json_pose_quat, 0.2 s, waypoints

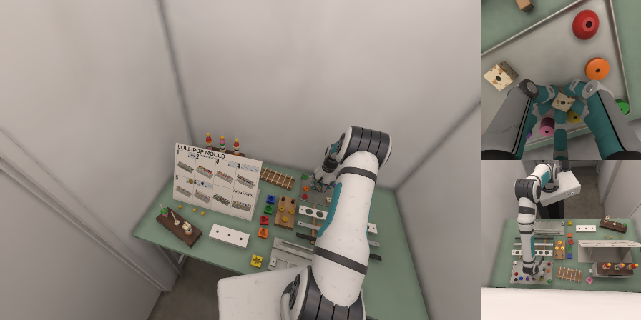R 587 -329 22, 0 0 -100, 97 -24 0, 22, tips 0 -18 146, 19 -7 147, 12 17 147, -11 14 146, -20 -7 147. Base. Camera 23 173 878, 69 -10 -72, -14 -99 0
{"arm": {"position": [0.587, -0.329, 0.022], "rotation": [0.000, 0.787, 0.617, 0.003], "gripper": 0.022, "thumb": [0.000, -0.018, 0.146], "index": [0.019, -0.007, 0.147], "middle": [0.012, 0.017, 0.147], "ring": [-0.011, 0.014, 0.146], "little": [-0.020, -0.007, 0.147]}, "base": [0.000, 0.000, 0.000]}

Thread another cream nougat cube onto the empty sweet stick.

{"arm": {"position": [0.587, -0.328, 0.032], "rotation": [0.001, 0.783, 0.622, 0.005], "gripper": 0.007, "thumb": [0.000, -0.009, 0.141], "index": [0.003, -0.001, 0.138], "middle": [0.002, 0.002, 0.138], "ring": [-0.002, 0.004, 0.139], "little": [-0.004, -0.001, 0.138]}}
